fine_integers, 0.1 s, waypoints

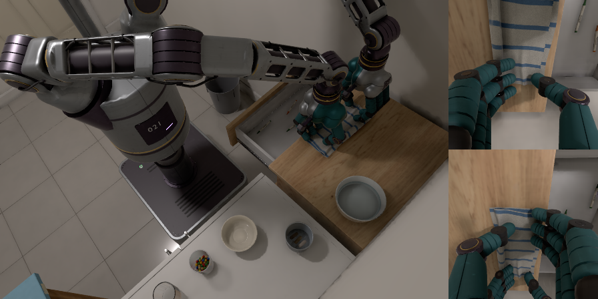R 585 432 177, 2 1 -100, -100 0 -2, 35, tips 0 -33 232, 37 30 234, 0 30 234, -37 30 234. L 600 626 177, 1 0 -100, -100 0 -1, 34, tips 0 32 232, 37 -30 234, 0 -29 235, -37 -30 235. Camera 925 -135 1220, -46 22 -86, 65 74 -15
58472,43151,17697,-22068,22021,-91,3510,0,-3321,23152,3685,3047,23417,0,3020,23415,-3685,3044,23446,60006,62561,17708,-22171,22167,-58,3359,0,3240,23158,3685,-2982,23449,0,-2950,23477,-3685,-2958,23460

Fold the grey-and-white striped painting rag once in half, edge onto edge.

58418,43087,17477,-22037,22023,-132,1946,0,-2321,22852,3685,2547,23317,0,2392,23296,-3685,2444,23346,60072,62496,17533,-22138,22147,-133,1696,0,2115,22895,3685,-2382,23249,0,-2349,23277,-3685,-2458,23260
